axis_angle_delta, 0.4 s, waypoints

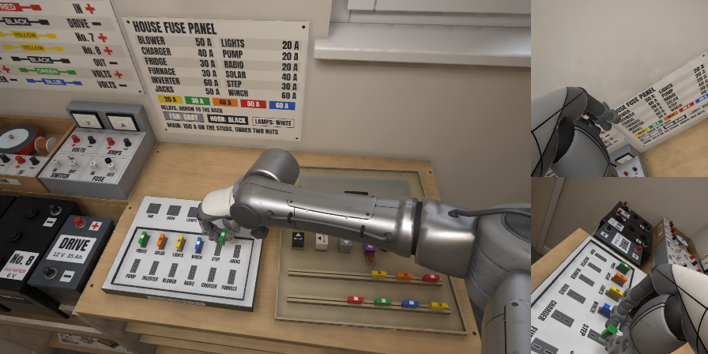R 606 -67 105, 0 1 -100, 18 98 1, 3, tips 17 41 134, 26 60 135, 7 59 135, -11 47 60. L 688 70 619, 0 0 -100, -100 0 0, 104, tips 9 10 133, 25 -112 135, 7 -113 135, -11 -113 131. Base. Camera 257 -187 711, 65 4 -76, 2 -100 -3

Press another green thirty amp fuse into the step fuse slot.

right position: 0.4 2.1 -2.2; rotation: 0.53 0.01 0.85 5.0; gripper: 0.0; thumb: -0.1 1.3 -0.5; index: -0.2 -0.7 -0.3; middle: 0.0 -0.7 -0.3; ring: 0.0 0.0 0.0
left position: 0.0 0.0 0.0; rotation: -0.94 0.30 -0.19 0.1
base: 0.0 0.0 0.0
